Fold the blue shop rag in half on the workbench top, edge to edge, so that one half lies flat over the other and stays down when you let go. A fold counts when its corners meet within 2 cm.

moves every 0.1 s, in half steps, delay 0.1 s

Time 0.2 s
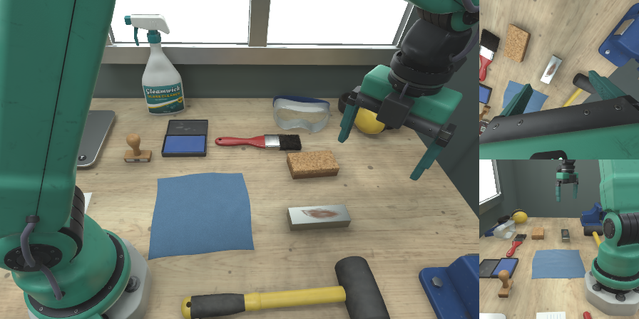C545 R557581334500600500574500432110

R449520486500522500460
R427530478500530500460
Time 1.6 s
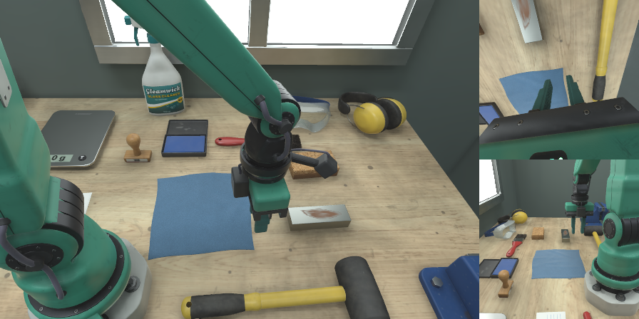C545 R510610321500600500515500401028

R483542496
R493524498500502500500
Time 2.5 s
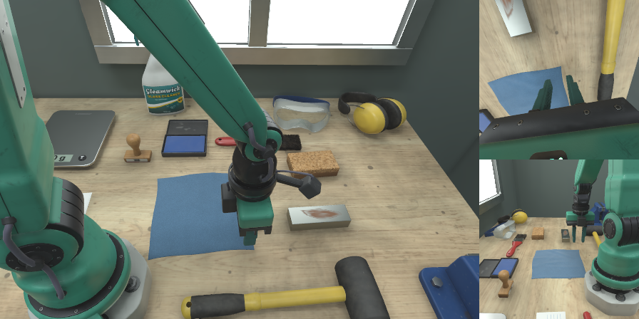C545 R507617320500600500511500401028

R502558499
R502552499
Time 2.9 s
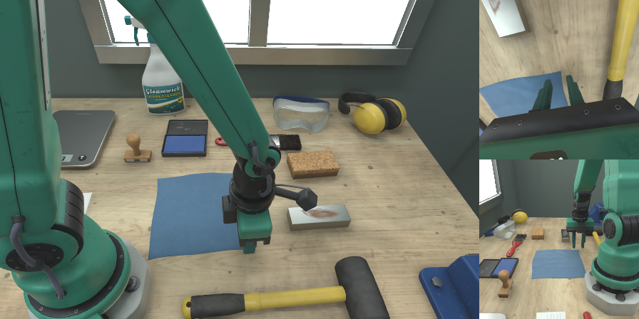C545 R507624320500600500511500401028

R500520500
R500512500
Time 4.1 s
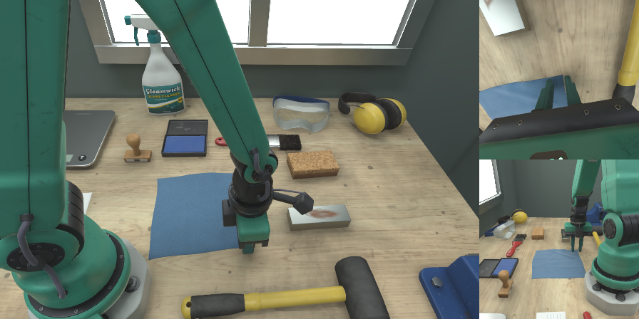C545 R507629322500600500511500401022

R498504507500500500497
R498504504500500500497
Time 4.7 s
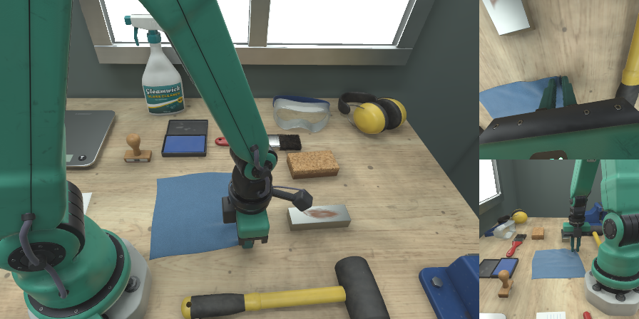C545 R507629323500600500511500401013

hold
R500504500498500501497
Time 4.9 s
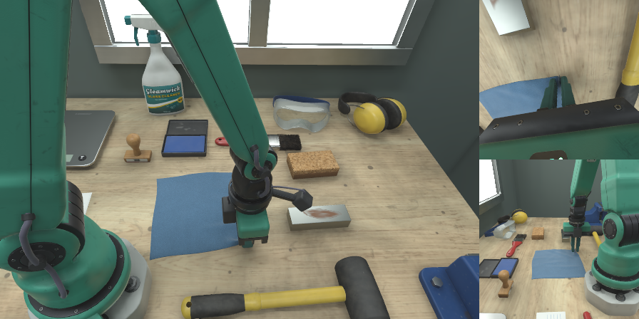C545 R507629323500600500511500401010

hold
R499504498498500501497
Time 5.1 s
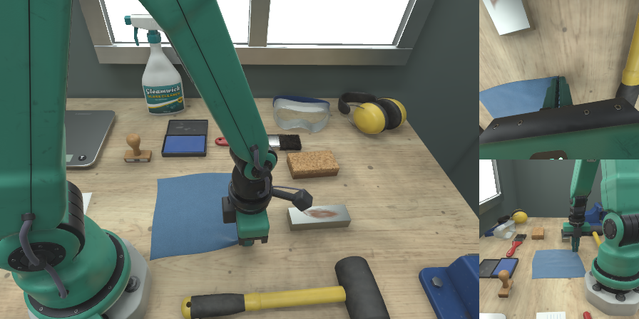C545 R507629323500600500511500401004

hold
hold
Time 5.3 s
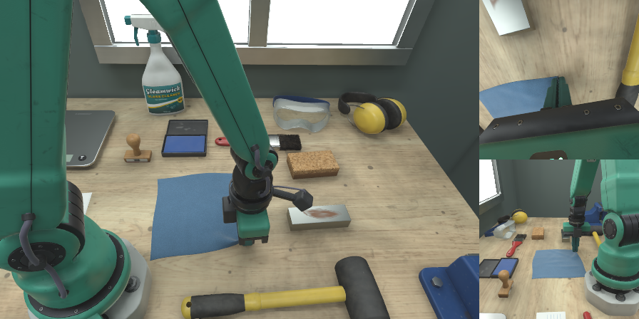C545 R507629323500600500511500401002

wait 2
R498488501500500500507
R498474501
R498454507
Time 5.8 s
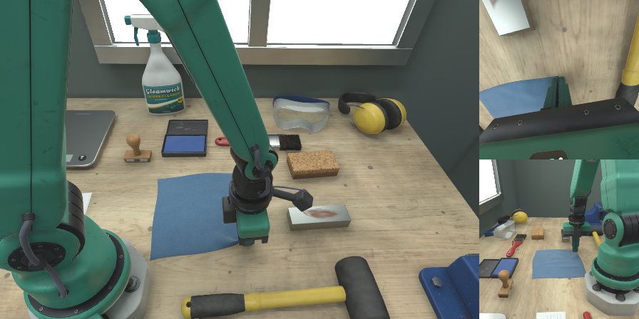C545 R507629323500600500511500401002

R499440517500498500500
R497426534
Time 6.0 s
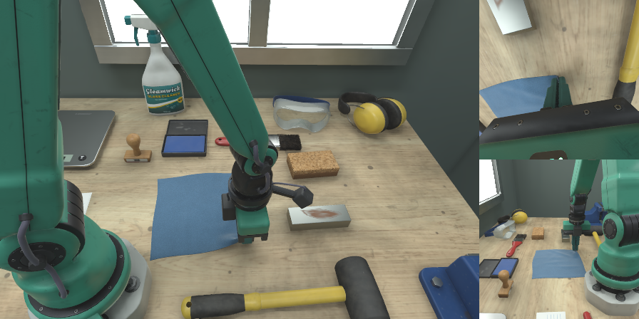C545 R507627323500600500511500401002

R499418551
R496420569500498500500
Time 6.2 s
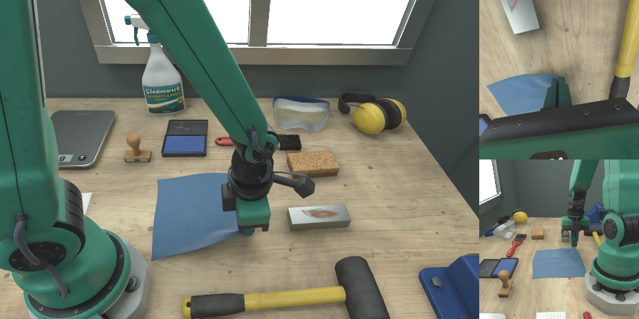C545 R507621325500600500512500401002

R493430582500496500500
R489448596
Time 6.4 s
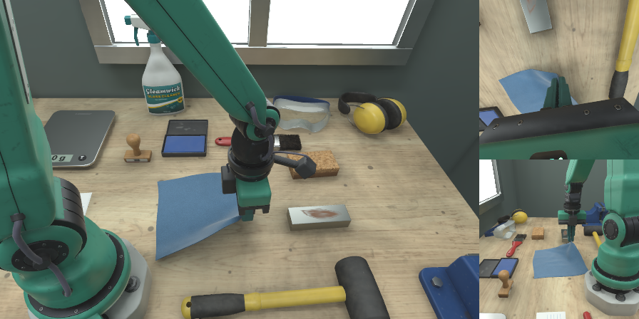C545 R507614330500600500512500401002

R486468604500496500500
R485492609500496500500
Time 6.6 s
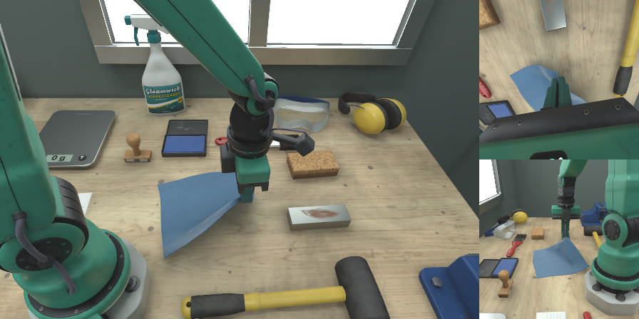C545 R506610335500600500513500401002

R486518607500494500500
R488542600
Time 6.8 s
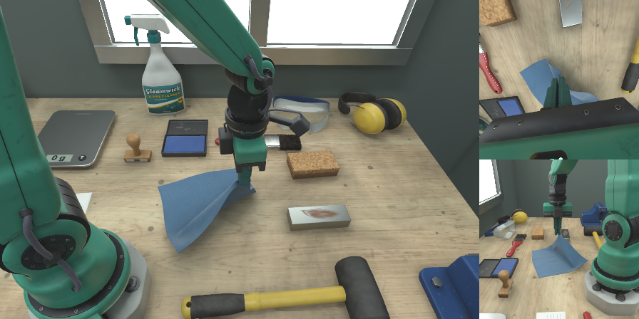C545 R505607345500600500514500401002

R491562589500496500500
R494576573500494500500
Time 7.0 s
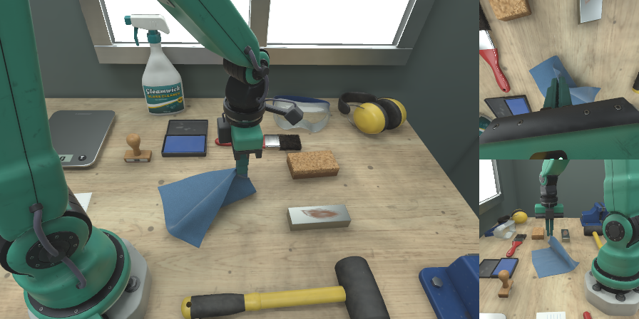C545 R504610353500600500516500401002

R494582555500490500500
R495574541500484500500
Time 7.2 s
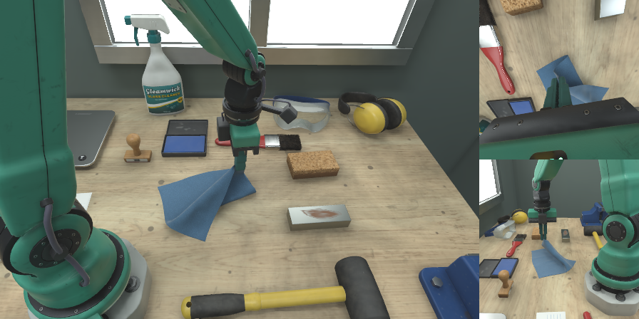C545 R503615360500600500517500401002

R497558531502480499500
R501536526502480499500
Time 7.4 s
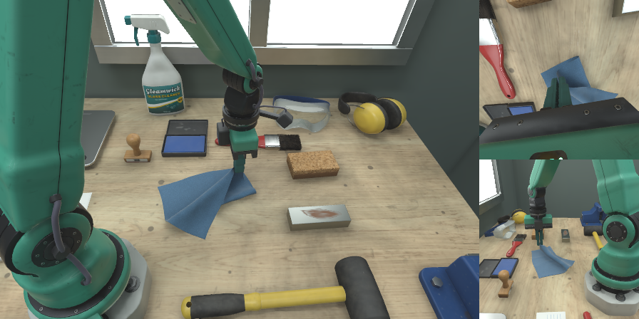C545 R503621363500600499520500402002

R501520520502482499500
hold
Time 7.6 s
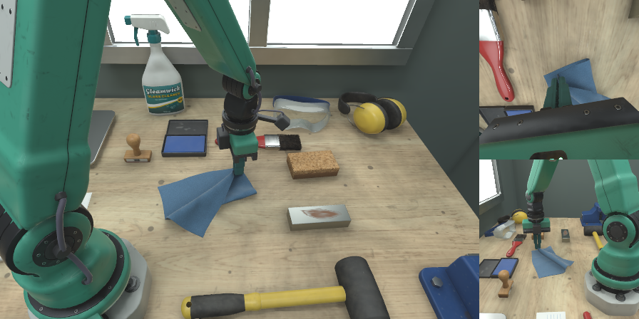C545 R503625365500600500526500403002

R501504507500494500500
hold
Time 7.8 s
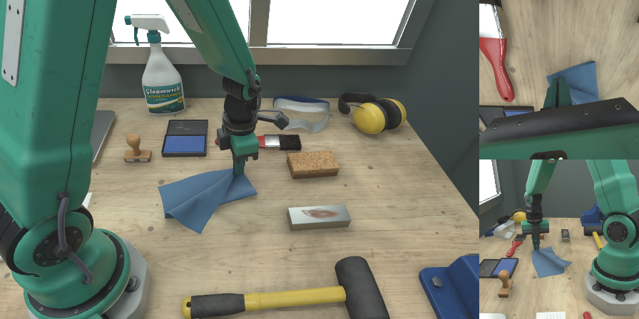C545 R503626366500600500529500404002

hold
hold
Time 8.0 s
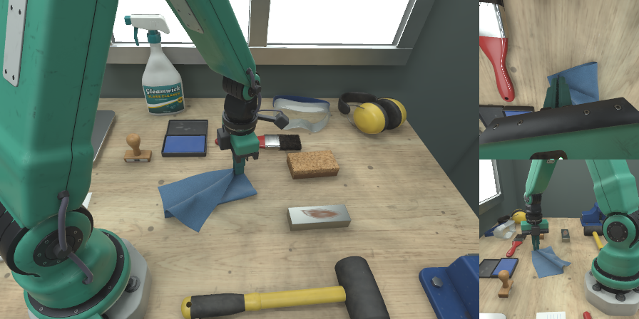C545 R503626367500600500530500405002

R500500500500500500514
R500500500500500500511
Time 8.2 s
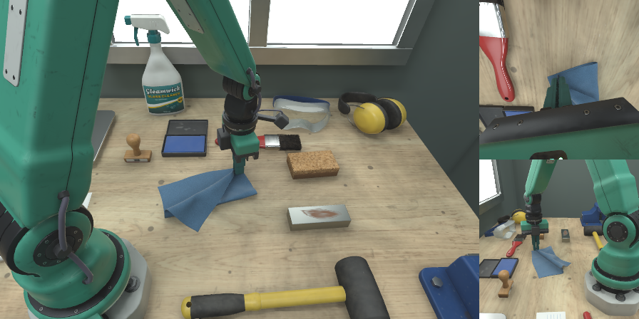C545 R503626367500600500530500405002

hold
hold
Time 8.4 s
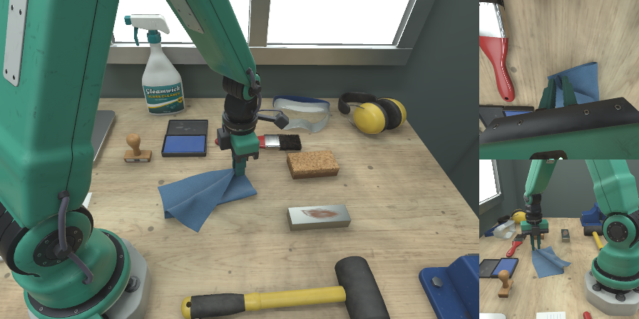C545 R503626367500600500530500405013

hold
R498500504
R498502510
R494506518
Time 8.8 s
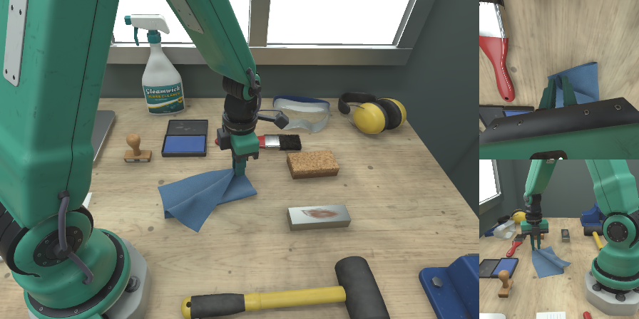C545 R503626367500600500530500405013

R491510523
R491512526
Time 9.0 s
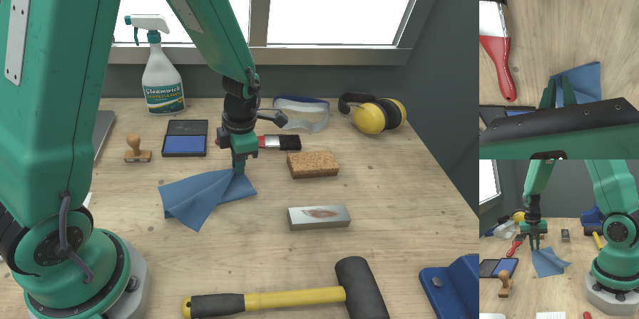C545 R503626369500600500530500405013

R492514525
R494510521
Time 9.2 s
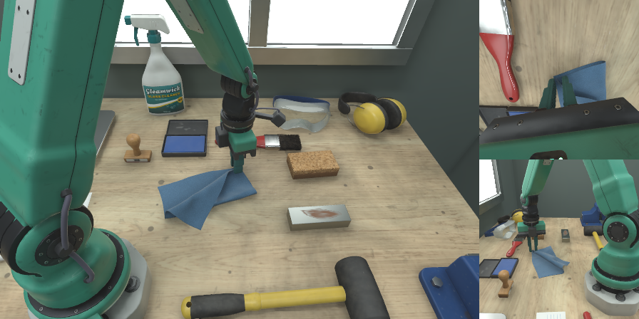C545 R502628371500600500530500405013

R495504512
R496486501500498500500
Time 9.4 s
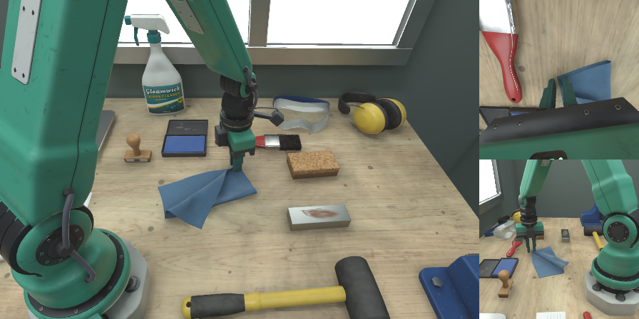C545 R501628372500600500530500405013

R494466490498496501500
R488446471497490503500
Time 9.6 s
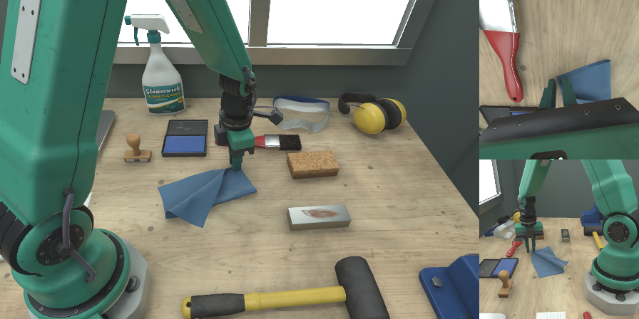C545 R501627372500600500531500405013

R481436450495484504500
R472436427492476506500
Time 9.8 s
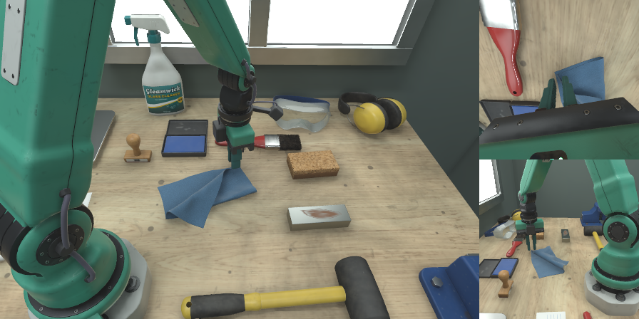C545 R500623370499600499533499406013

R465442409492470509500
R459454399491466511500
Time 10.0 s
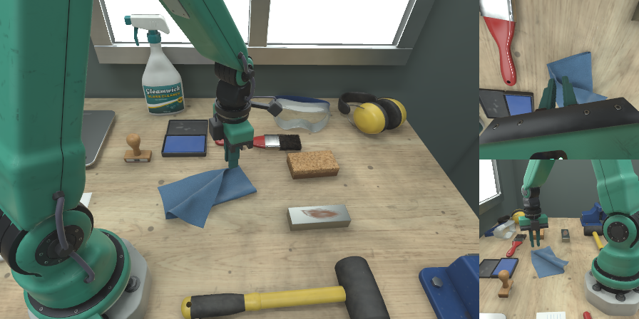C545 R498618365498600497539498408013

R455464394492464512500
R454476390492464512500
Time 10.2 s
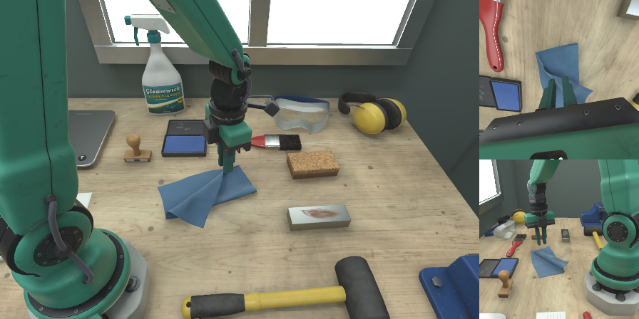C545 R496615359496600496545498411013

R454486390493464514500
R457502397495468512500
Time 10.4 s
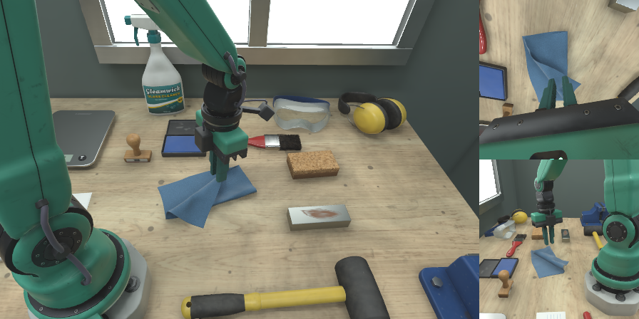C545 R491612348493599492556497417013

R465514412496472511500
R473524437498480510500
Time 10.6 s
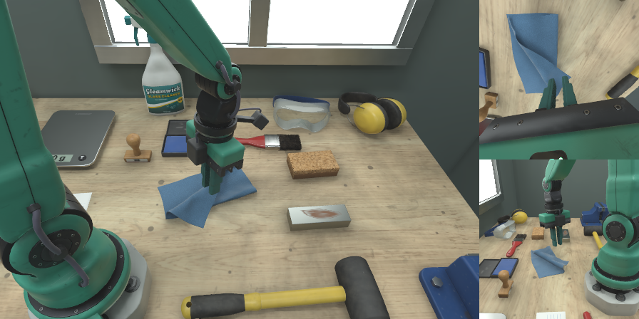C545 R488613340491599491563499422013

R482526460498488507500
R490522482
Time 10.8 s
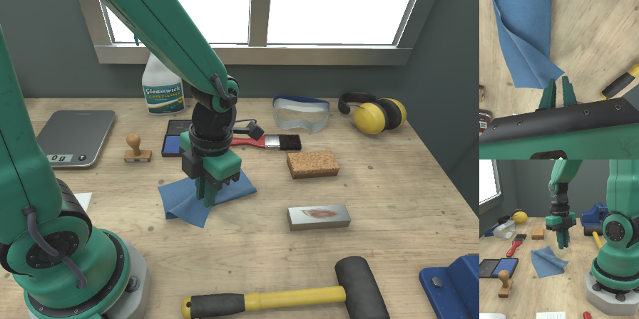C545 R486614335489599490567500426013

R495512494
hold
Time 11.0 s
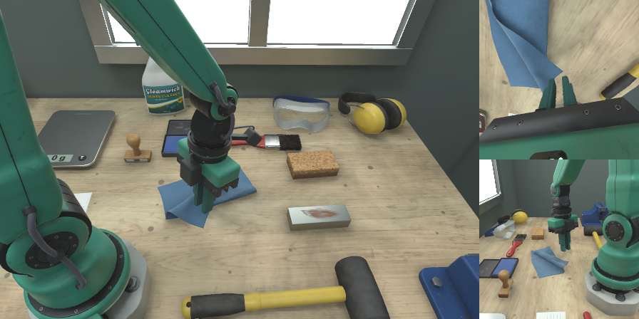C545 R486616333488599489568500427013

hold
hold
R495516497497498503515
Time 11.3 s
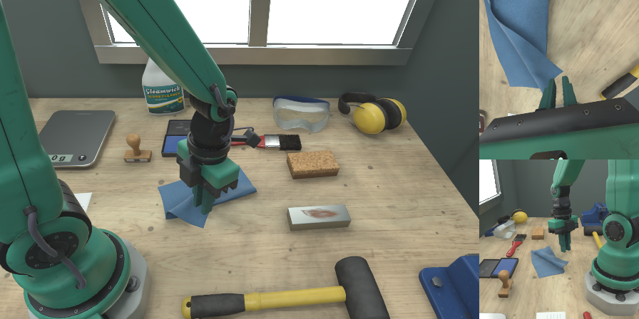C545 R486616333488599489568500427013

R491532492497496505500
R487550490495496507500
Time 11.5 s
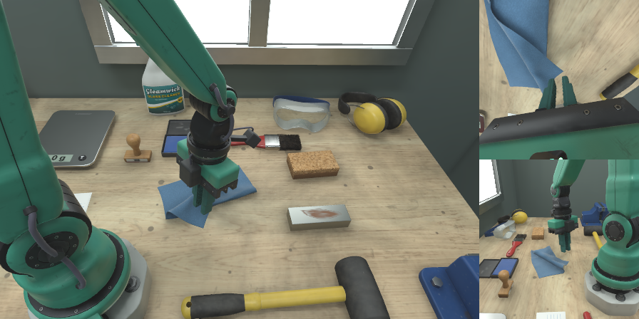C545 R485616333488599489568500427013

R488556489495496507500
R492552494
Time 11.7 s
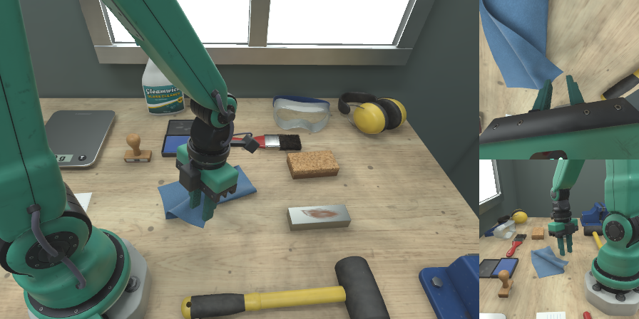C545 R484620333486598487569500428028

R496542495
R497528497
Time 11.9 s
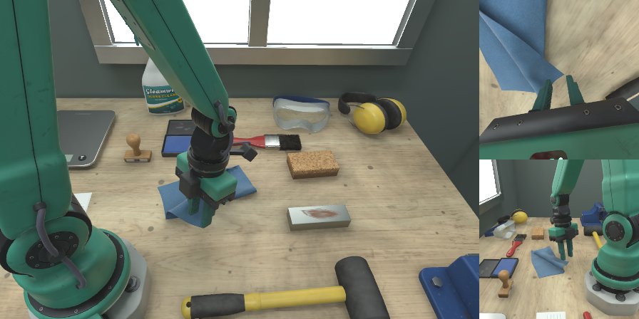C545 R484625332484598486570501429028

R499518498
hold
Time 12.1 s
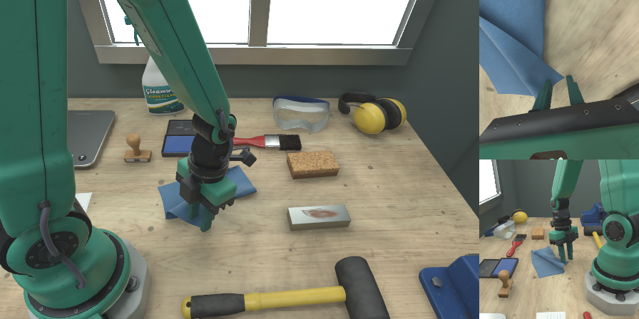C545 R483627332484598485570501429028

R500506500
hold
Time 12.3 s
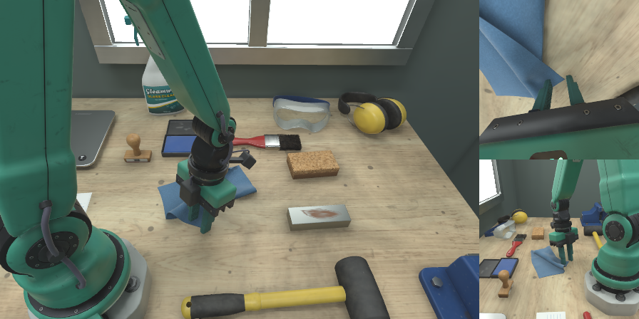C545 R483628332484598486570501429028

hold
hold
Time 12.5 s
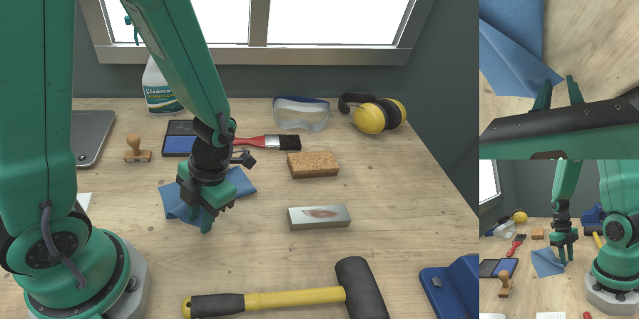C545 R483628332484598486570501429029

hold
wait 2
R492502506497500500497
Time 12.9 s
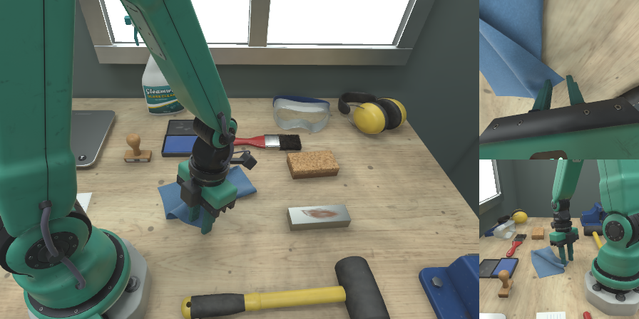C545 R484628331484598486570501429029

R489502509
R488502513
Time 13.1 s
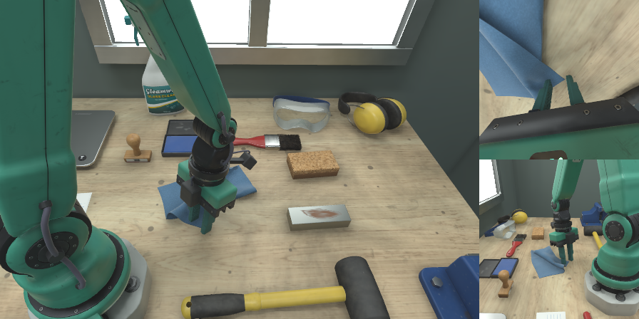C545 R483628332484598485570501429026

R489502512499500498497
R491502511
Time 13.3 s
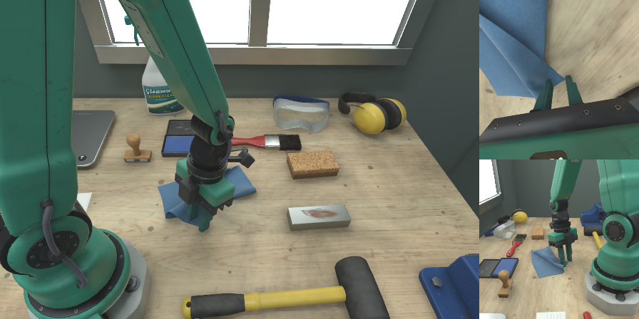C545 R482628333484598485570500429022

R492502506499500498497
R494502505
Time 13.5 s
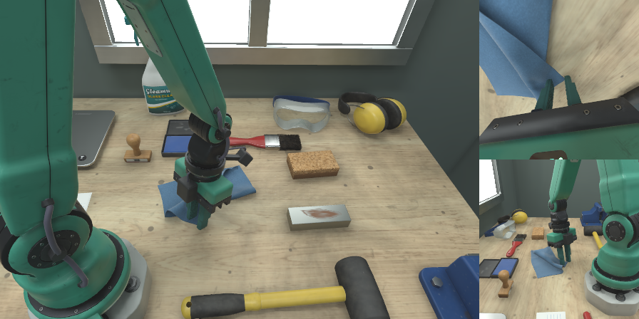C545 R482628333485598485570500429019

R494502502500500500497
hold
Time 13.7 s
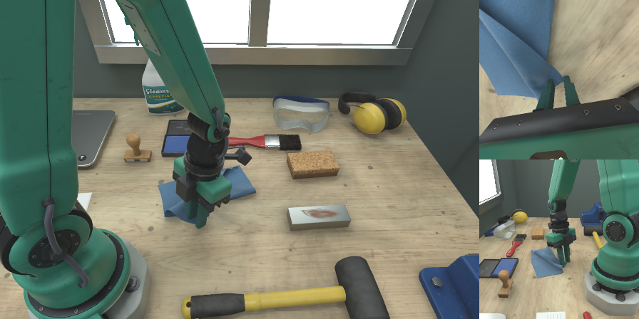C545 R481628334485598485570500429016

R497502500500500500497
hold
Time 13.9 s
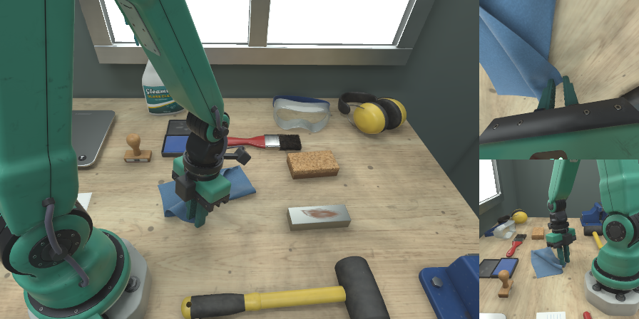C545 R481628334485598485570499429013

R500502500500500500497
hold
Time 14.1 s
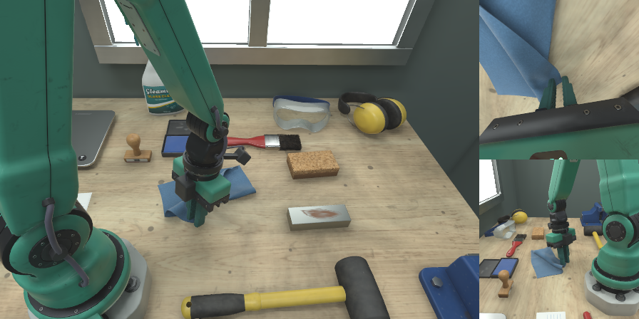C545 R481628334485598485570500429010

R498502501500500500497
hold
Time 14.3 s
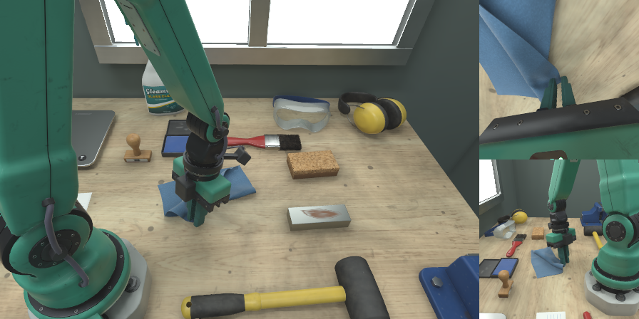C545 R481628334485598485570500429005

R498502501500500500497
hold
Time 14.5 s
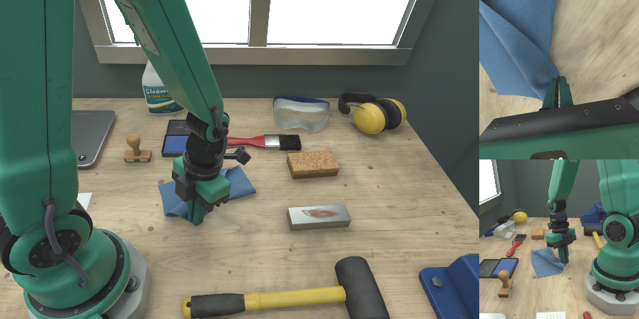C545 R481628334485598485570499429002

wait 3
R499502498500500500507
hold
hold
